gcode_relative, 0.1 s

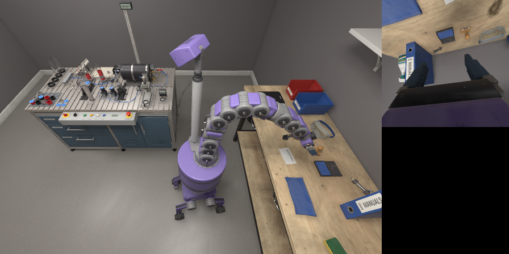R 587 -147 273, 68 -18 -71, 26 97 0, 90. Base. Camera -169 -547 1094, 10 61 -79, 99 -15 1

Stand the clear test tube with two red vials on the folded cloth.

G91 G1 X0.1 Y0.6 Z0.0
M100 (base) -27.7 7.4 2.0
